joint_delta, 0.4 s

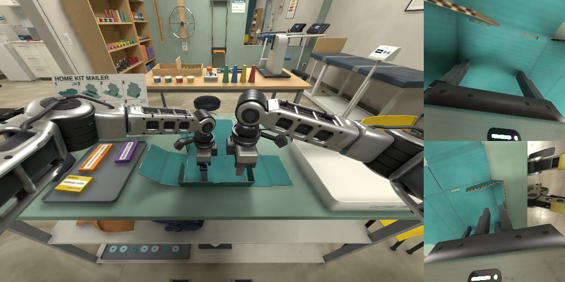R joints 75 30 -75 108 78 -101 -15, 405 -83 103, 4 0 -100, -100 0 -4, 20. L joints 88 12 -107 76 93 -73 -26, 483 26 15, 0 0 -100, 100 0 0, 103. Torso joints 326. Base. Head 0 40. Camera 123 0 450, 77 0 -64, 0 -100 0

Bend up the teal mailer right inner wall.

R498559533545501487659540 L487497492493492512501501 T499 B500500500 E500500
